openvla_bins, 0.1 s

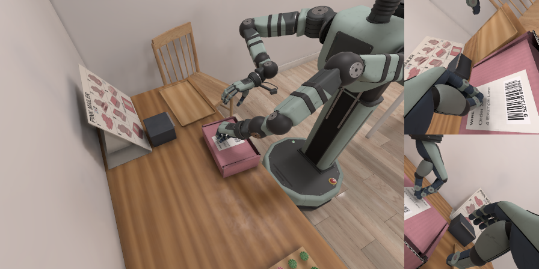R 128 -134 870, -45 74 49, -78 -6 -63, 66, tips 12 0 104, 18 78 106, 3 78 105, -11 79 102. L 90 13 818, -10 55 83, 80 54 -25, 0, tips 12 -37 103, 18 -43 106, 3 -40 105, -10 -42 102. Base. Camera 1528, -6 -65 -76

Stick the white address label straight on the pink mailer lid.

126 125 129 129 128 126 209 128 128 128 128 128 128 128 128 128 128 128 128 129 128 128 128 128 128 0 128 128 128 128 128 128 128 128 128 128 128 128 128 128 128
